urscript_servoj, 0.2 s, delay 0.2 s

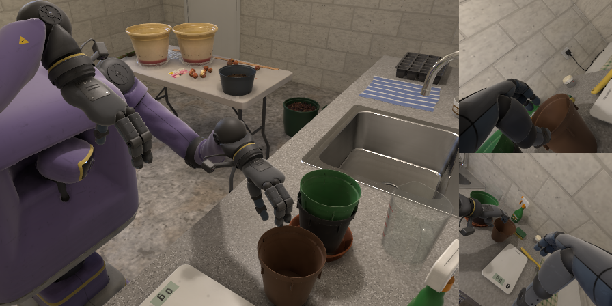R joints 113 8 -65 104 75 -116 88, 414 6 341, 0 0 -100, 100 0 0, 83, tips 17 -11 104, 26 92 107, 7 92 107. L joints 41 24 -18 111 29 -67 12, 603 188 158, 48 -18 -86, -81 29 -51, 43, tips 17 -11 105, 26 -69 107, 7 -69 107. Torso joints 355. Camera 835 -276 634, -49 68 -54, 81 58 -1
servoj([1.9680, 0.1426, -1.1259, 1.8082, 1.3028, -2.0167, 1.5272]) # right
rq_move(0) # right
set_thumb([0.017, -0.011, 0.104]) # right
set_index([0.026, 0.092, 0.107]) # right
set_middle([0.007, 0.092, 0.107]) # right
servoj([0.7186, 0.4238, -0.3191, 1.9394, 0.5007, -1.1680, 0.2066]) # left
rq_move(122) # left
set_thumb([0.017, -0.011, 0.105]) # left
set_index([0.026, -0.069, 0.107]) # left
set_middle([0.007, -0.069, 0.107]) # left
set_torso([0.355])

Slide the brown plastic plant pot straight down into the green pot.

servoj([0.6801, 0.4283, -0.3261, 1.9275, 0.4975, -1.1236, 0.1899]) # left
rq_move(155) # left
set_thumb([0.017, -0.017, 0.105]) # left
set_index([0.026, -0.064, 0.107]) # left
set_middle([0.007, -0.064, 0.107]) # left
